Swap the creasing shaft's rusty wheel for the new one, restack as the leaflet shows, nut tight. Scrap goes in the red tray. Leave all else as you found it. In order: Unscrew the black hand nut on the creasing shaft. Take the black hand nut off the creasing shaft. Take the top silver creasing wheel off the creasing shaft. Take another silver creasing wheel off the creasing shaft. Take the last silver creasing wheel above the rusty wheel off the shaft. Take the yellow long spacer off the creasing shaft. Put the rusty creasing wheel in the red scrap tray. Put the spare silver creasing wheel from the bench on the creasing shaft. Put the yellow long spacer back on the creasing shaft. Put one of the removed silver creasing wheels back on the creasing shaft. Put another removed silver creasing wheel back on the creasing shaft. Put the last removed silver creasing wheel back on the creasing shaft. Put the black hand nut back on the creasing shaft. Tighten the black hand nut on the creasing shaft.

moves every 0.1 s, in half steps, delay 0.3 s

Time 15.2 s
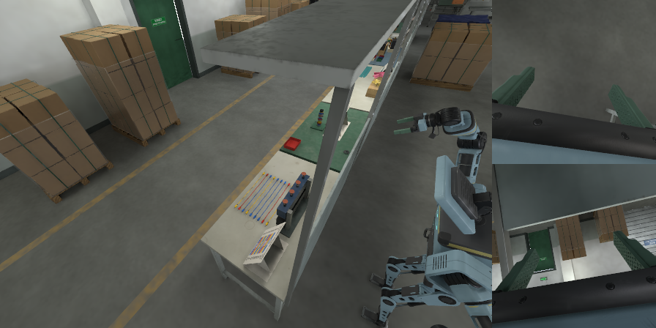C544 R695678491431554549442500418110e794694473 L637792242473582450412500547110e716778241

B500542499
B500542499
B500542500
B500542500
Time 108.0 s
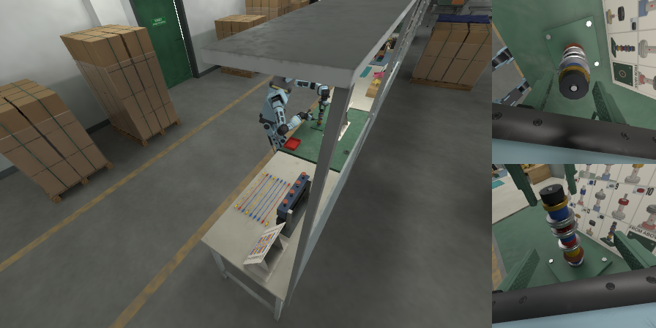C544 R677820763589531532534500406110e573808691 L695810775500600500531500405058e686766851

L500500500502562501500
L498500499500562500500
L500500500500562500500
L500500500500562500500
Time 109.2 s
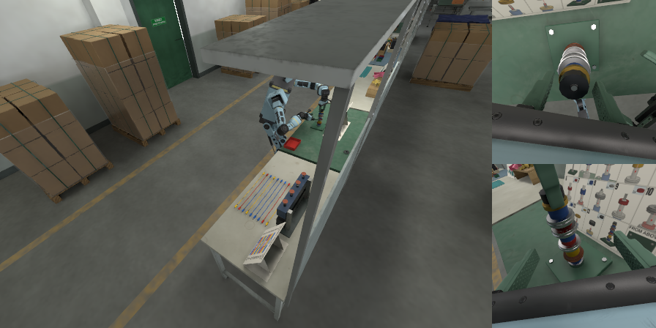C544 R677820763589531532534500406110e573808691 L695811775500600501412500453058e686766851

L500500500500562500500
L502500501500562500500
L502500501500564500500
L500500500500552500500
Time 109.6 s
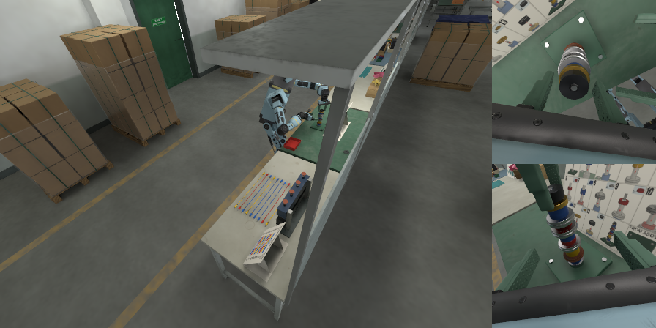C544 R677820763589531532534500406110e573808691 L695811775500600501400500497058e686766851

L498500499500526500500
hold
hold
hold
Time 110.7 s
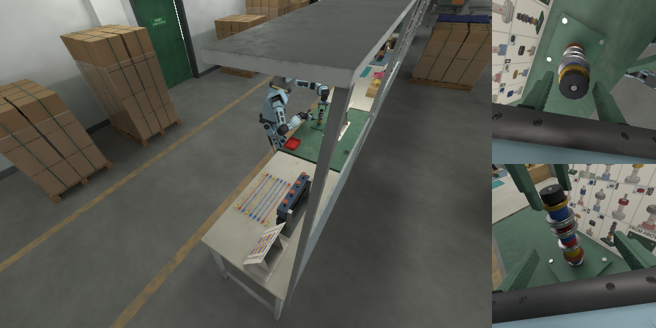C544 R677820763589531532534500406110e573808691 L695810775500600500407500537054e686766851

L500500500500500500496
L500500500
L500500500500500500496
hold
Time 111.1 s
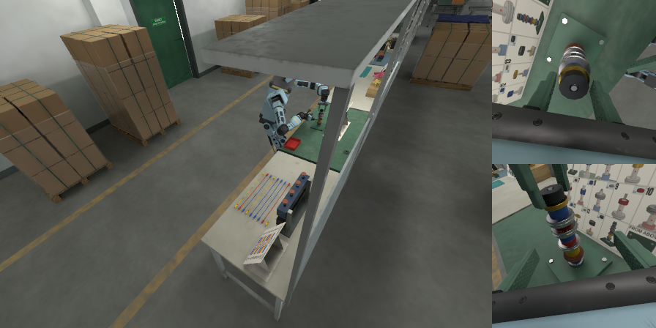C544 R677820763589531532534500406110e573808691 L695810775500600500407500537046e686766851

L500500500500500500496
hold
L500500500500500500496
hold
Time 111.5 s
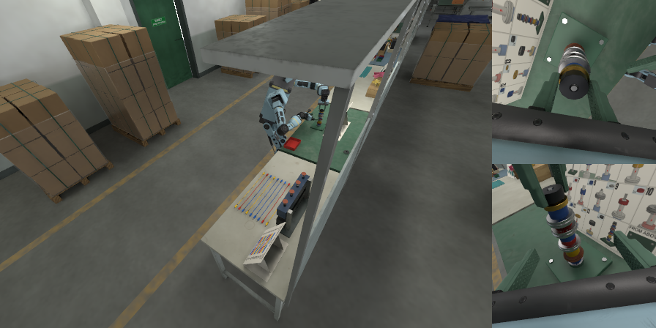C544 R677820763589531532534500406110e573808691 L695810775500600500407500537039e686766851

L500500500500500500496
L500500500500500500505
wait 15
L500500500500486500500
L500500500500454500500
L500500500500428500500
L500500500500420500500
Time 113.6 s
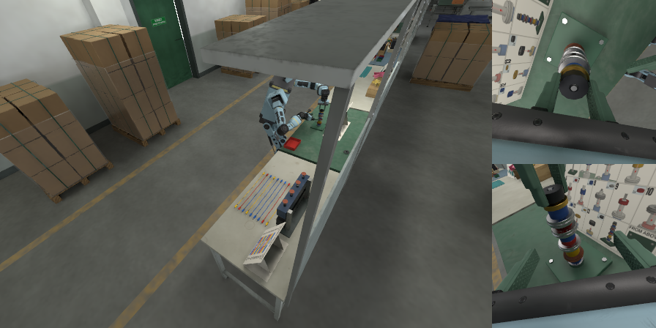C544 R677820763589531532534500406110e573808691 L695810775500600500406500534038e686767851

L500500500500420500500
L500500500500420500500
L500500500500420500500
L500500500500420500500
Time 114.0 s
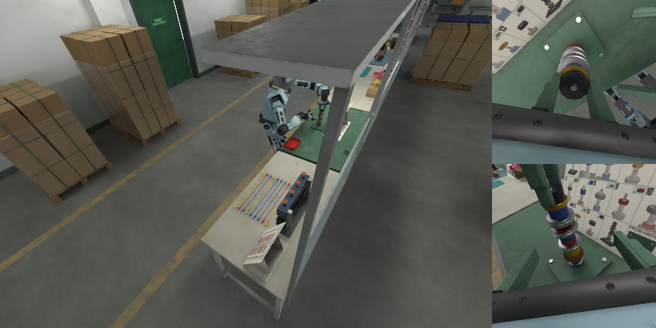C544 R677820763589531532534500406110e573808691 L695810775500600501402500479038e686768850

L500500500500420500500
L500500500500418500500
L500500500500418500500
L500500500500420500500
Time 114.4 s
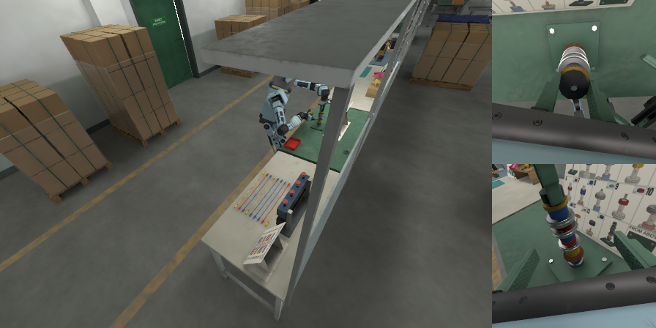C544 R677820763589531532534500406110e573808691 L695810775500600501431500428038e686770850

L500500500500420500500
L500500500500420500500
L500500500500420500500
L500500500500420500500
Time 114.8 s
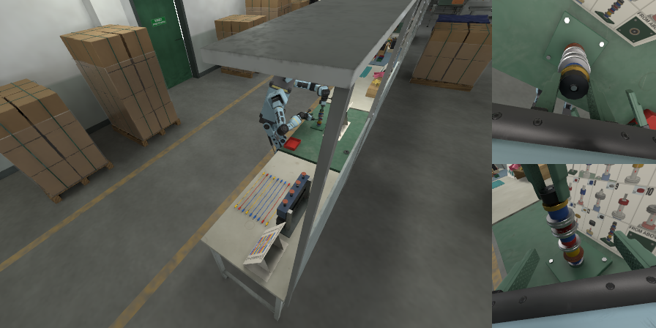C544 R677820763589531532534500406110e573808691 L695810775499600500484500401038e685772849

L500500500500420500500
L500500500500420500500
L500500500500418500500
L500500500500418500500
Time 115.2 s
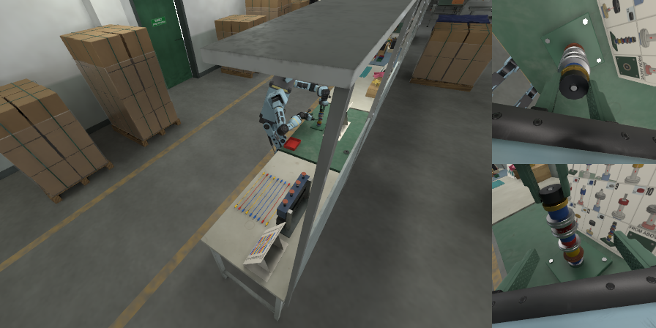C544 R677820763589531532534500406110e573808691 L695810775499600500542500409038e685774849

L500500500500420500500
L500500500500436500500
L500500500500466500500
hold
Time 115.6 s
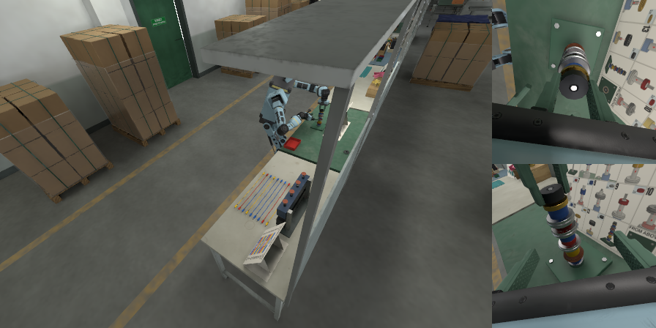C544 R677820763589531532534500406110e573808691 L695810775499600500586500449038e684777848

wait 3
L500498500
Le503488503
hold
L500500500e498504499
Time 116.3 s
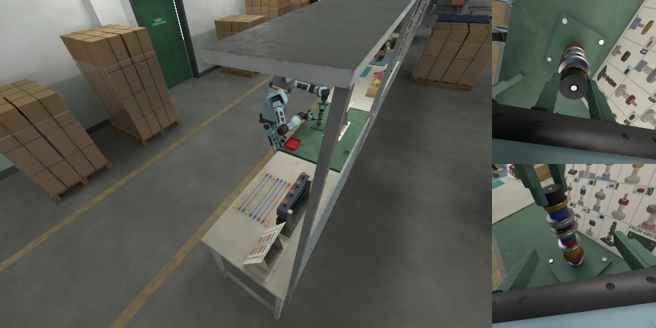C544 R677820763589531532534500406110e573808691 L695810775499600500593500463038e684778848

hold
hold
hold
hold
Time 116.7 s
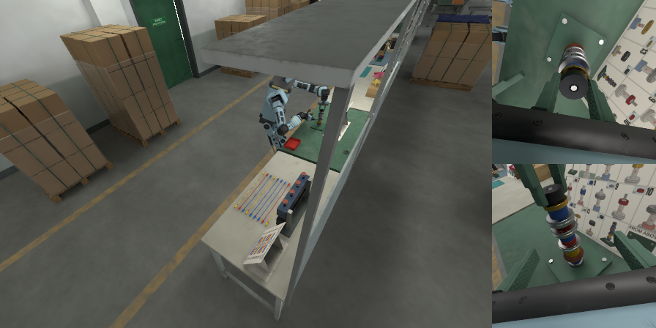C544 R677820763589531532534500406110e573808691 L695810775500600500593500463038e684777848

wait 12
L500500500500500500520
hold
hold
hold
hold
hold
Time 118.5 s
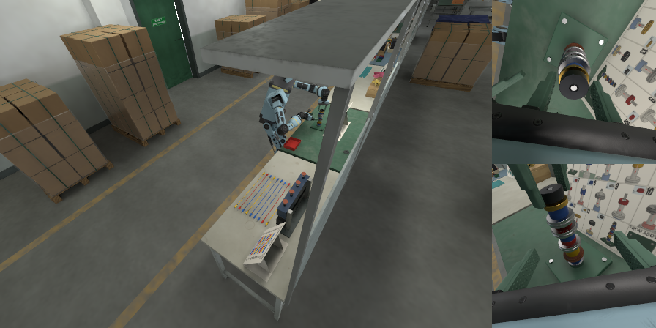C544 R677820763589531532534500406110e573808691 L695810775500600500593500463058e684777848

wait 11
L500500500500512500500
L500500500500536500500
L500500500500554500500
L500500500500562500500
L500500500500562500500
L500500500500562500500
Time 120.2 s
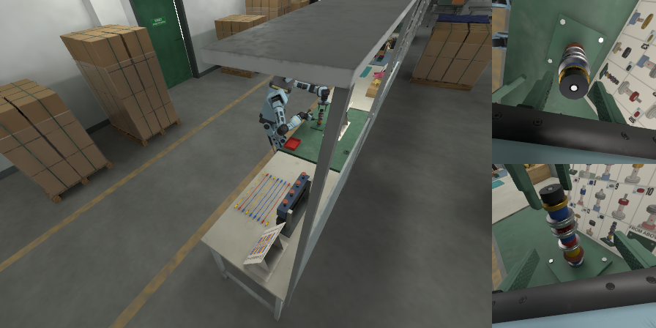C544 R677820763589531532534500406110e573808691 L694810775499600500585500447058e684777848

L500500500500562500500
L500500500500562500500
L500500500500562500500
L500500500500562500500
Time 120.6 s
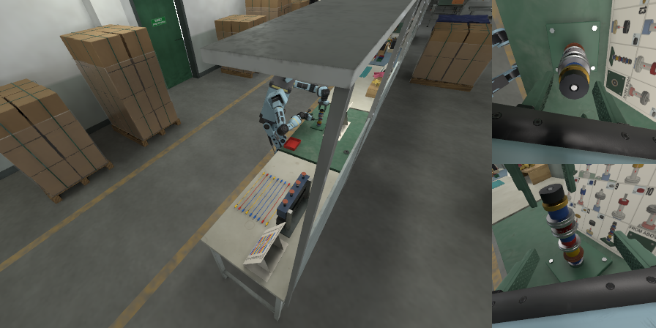C544 R677820763589531532534500406110e573808691 L694810775499600500552500415058e684776849

L502500501500562500500
L502500501500562500500
L500500500500562500500
L498500499502562501500
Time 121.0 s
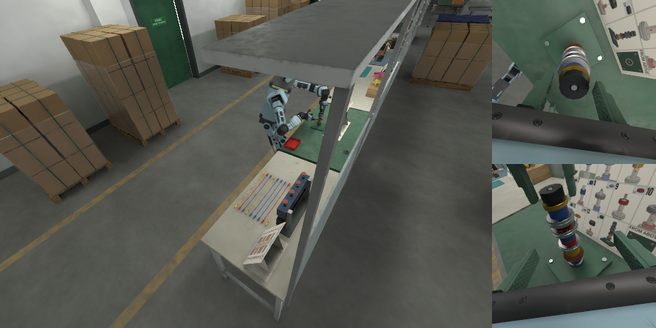C544 R677820763589531532534500406110e573808691 L694810775499600500508500400058e685775849

L498500499502562501500
L500500500500562500500
L500500500500562500500
L500500500500562500500
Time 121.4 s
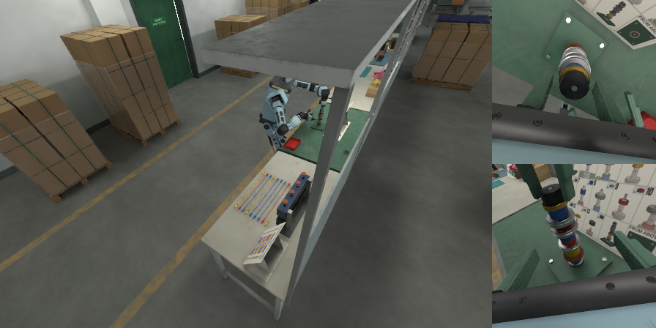C544 R677820763589531532534500406110e573808691 L694810775499600501463501407058e685774849

L500500500500562500500
L502500501500562500500
L502500501500562500500
L500500500500562500500
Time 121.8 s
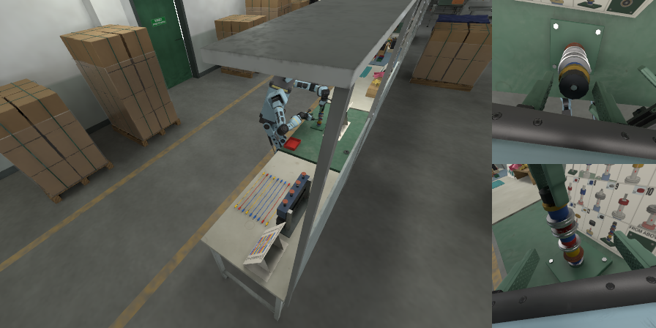C544 R677820763589531532534500406110e573808691 L694810775500600501425501434058e685773849

L498500499500562500500
L498500499500562500500
L500500500500562500500
L500500500500562500500
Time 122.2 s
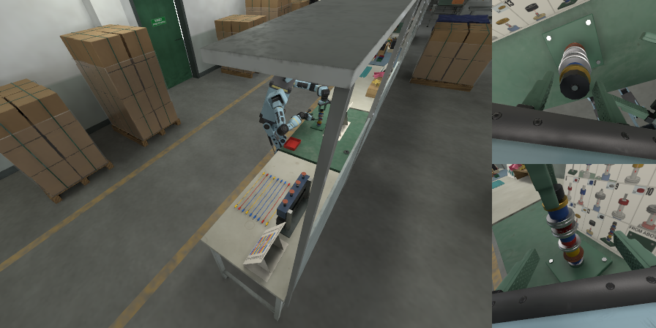C544 R677820763589531532534500406110e573808691 L695810775500600501403501474058e685772849

L500500500500562500500
L500500500500552500500
L500500500500528500500
hold
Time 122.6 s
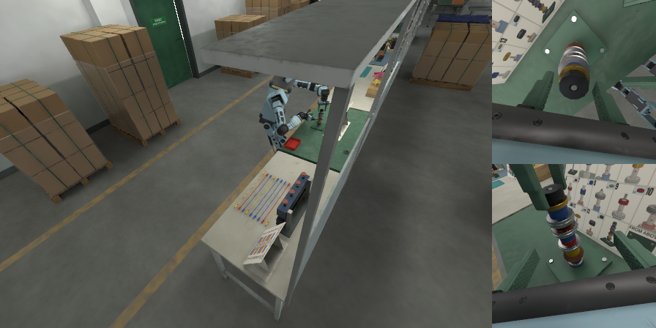C544 R677820763589531532534500406110e573808691 L695810775501600501402501520058e685771850

hold
hold
L502500501
hold
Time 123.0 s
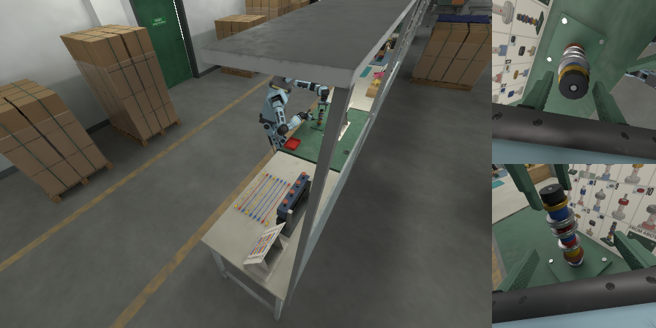C544 R677820763589531532534500406110e573808691 L695810775501600501407501538058e686771850

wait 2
L500500500500500500496
hold
L500500500500500500496
L500500500500500500496
hold
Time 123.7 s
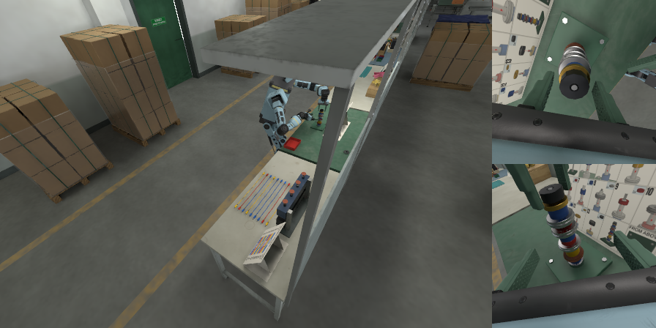C544 R677820763589531532534500406110e573808691 L695810775501600501407501538054e686771850

L500500500500500500496
hold
L500500500500500500496
hold
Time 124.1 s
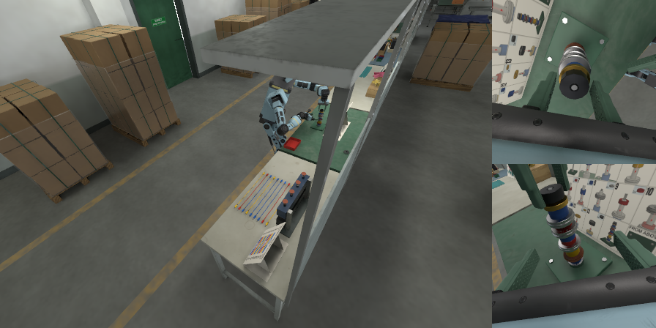C544 R677820763589531532534500406110e573808691 L695810775501600501407501538046e686771850

L500500500500500500496
hold
L500500500500500500496
hold
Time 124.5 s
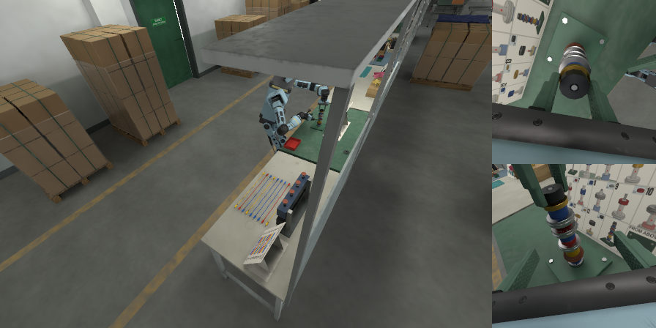C544 R677820763589531532534500406110e573808691 L695810775501600501407501538039e686771850

L500500500500500500496
L500500500500500500505
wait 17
L500500500500484500500
L500500500500454500500
L500500500500430500500
L500500500500420500500
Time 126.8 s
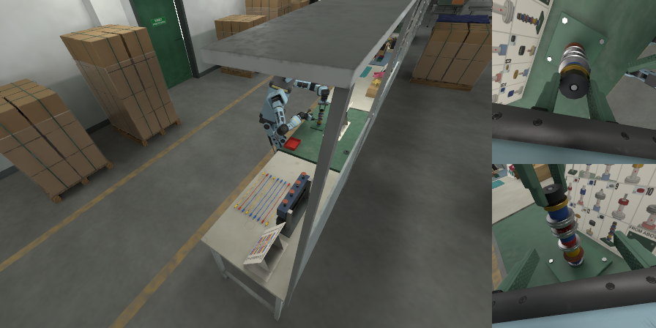C544 R677820763589531532534500406110e573808691 L695810775501600501407500538038e686771850

L500500500500418500500
L500500500500420500500
L501500498500420500500
L501500498500420500500
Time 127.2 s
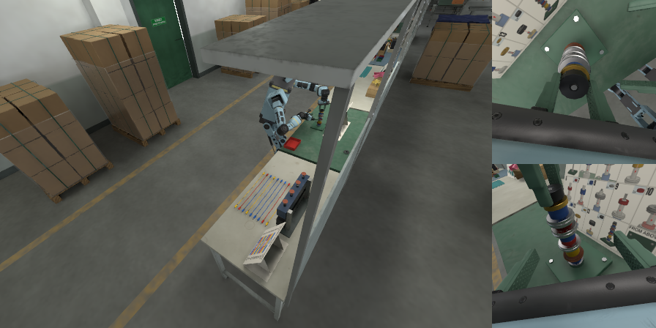C544 R677820763589531532534500406110e573808691 L695810775500600501401500486038e685773849

L500500500500420500500
L500500500500418500500
L500500500500418500500
L500500500500420500500
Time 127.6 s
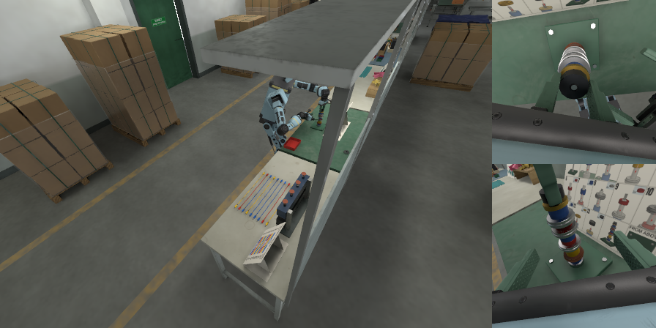C544 R677820763589531532534500406110e573808691 L694810775500600501426500433038e684776848

L500500500500420500500
L500500500500420500500
L500500500500420500500
L500500500500420500500
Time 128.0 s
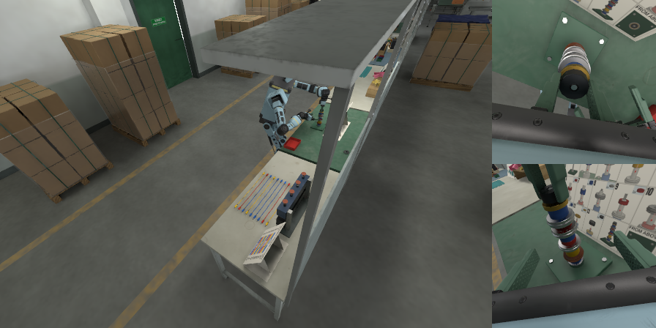C544 R677820763589531532534500406110e573808691 L694810775499600501477500403038e683779847

L500500500500420500500
L500500500500420500500
L500500500500418500500
L500500500500418500500
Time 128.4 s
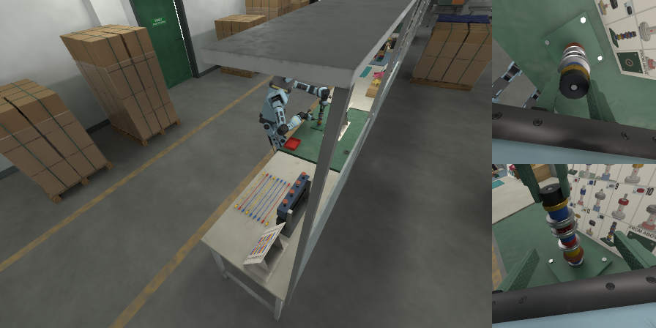C544 R677820763589531532534500406110e573808691 L694810775499600500535500406038e682782846

L500500500500420500500
L500500500500436500500
L500500500500466500500
hold
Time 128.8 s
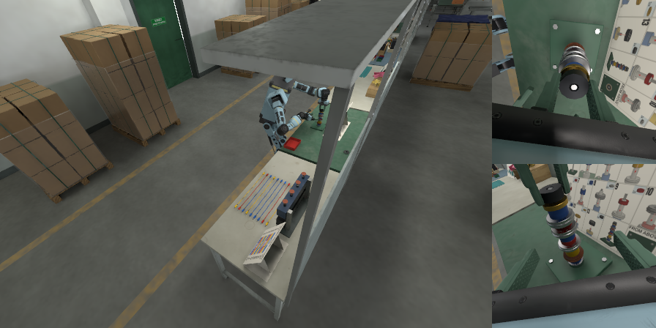C544 R677820763589531532534500406110e573808691 L694810775499600500582500443038e681785845

hold
hold
hold
L500498500500500500500
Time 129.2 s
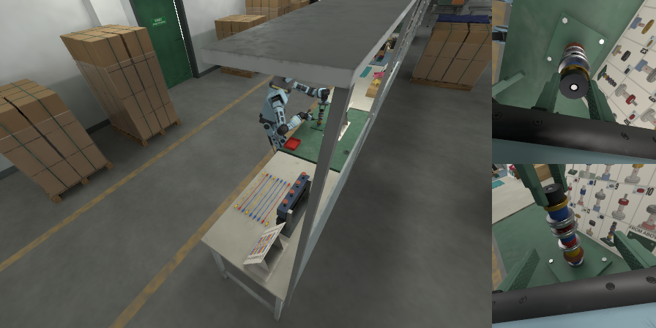C544 R677820763589531532534500406110e573808691 L694810775499600499593500463038e680786844

Le505488504
L500496500
L500500500
hold
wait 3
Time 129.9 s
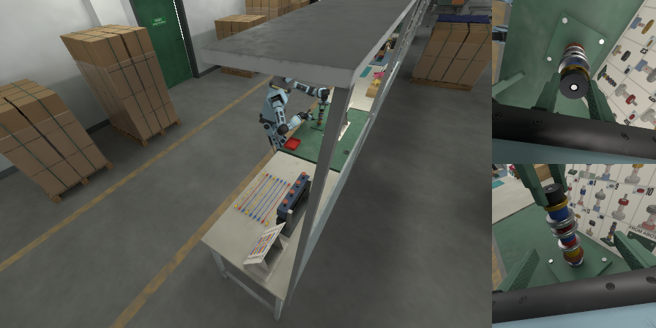C544 R677820763589531532534500406110e573808691 L694810775499600499593500463038e681785845

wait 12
L500500500500500500520
hold
hold
hold
hold
hold
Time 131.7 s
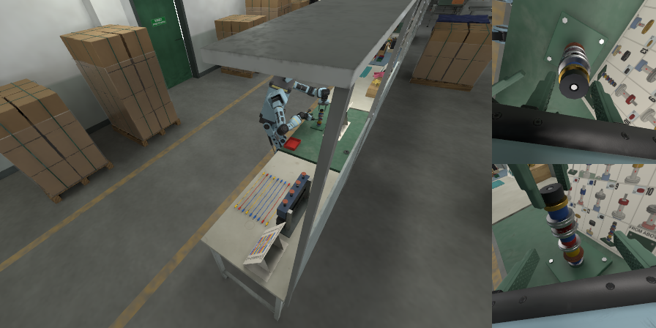C544 R677820763589531532534500406110e573808691 L694810775499600499593500463058e681785845

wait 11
L500500500500514500500
L500500500500538500500
L500500500500556500500
L502500501500562500500
L501500503500562500500
L499500502500562500500
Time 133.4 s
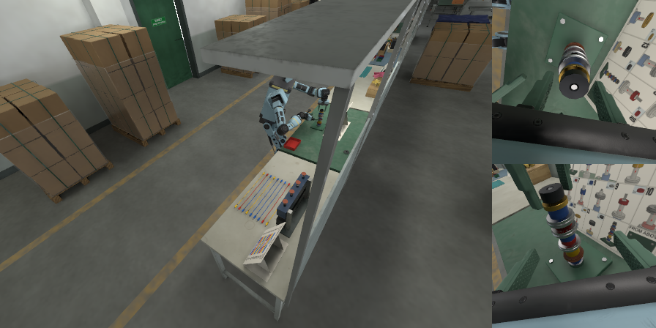C544 R677820763589531532534500406110e573808691 L694810775499600499584500446058e681784845

L500500500500562500500
L500500500500562500500
L500500500500562500500
L500500500500562500500
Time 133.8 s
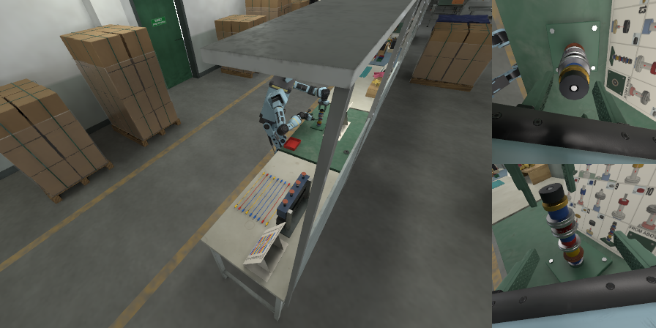C544 R677820763589531532534500406110e573808691 L694810775499600500551500414058e682782846

L500500500500562500500
L500500500500562500500
L500500500500562500500
L502500501502562501500
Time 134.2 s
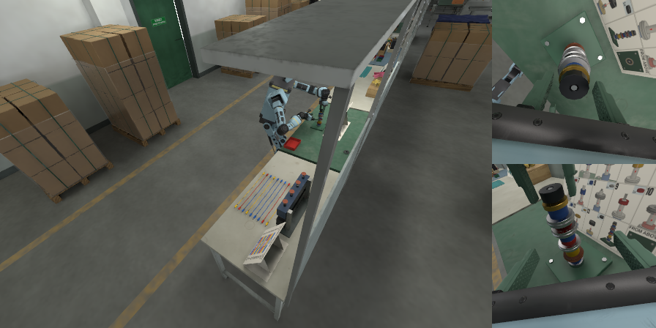C544 R677820763589531532534500406110e573808691 L694810775499600500507500400058e683780847

L502498501502562501500
L500498500500562500500
L498500499500562500500
L498502499500562500500
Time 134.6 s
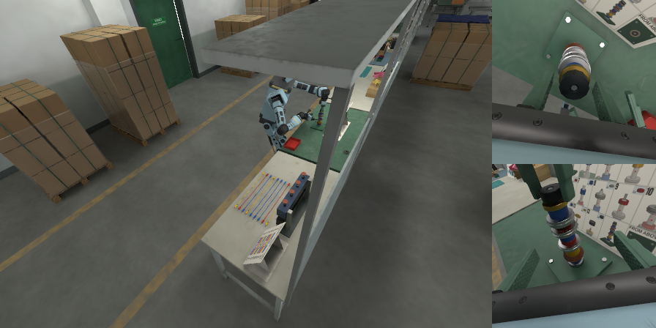C544 R677820763589531532534500406110e573808691 L695810775499600501462501408058e683778847

L500500500500562500500
L502500501500562500500
L500500500500562500500
L500500500500562500500
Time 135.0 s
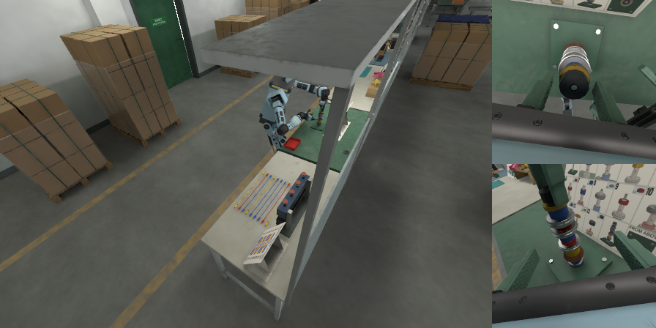C544 R677820763589531532534500406110e573808691 L694810775500600501424501435058e684777848

L500500500500562500500
L500500500500562500500
L500500500500562500500
L502500501500562500500
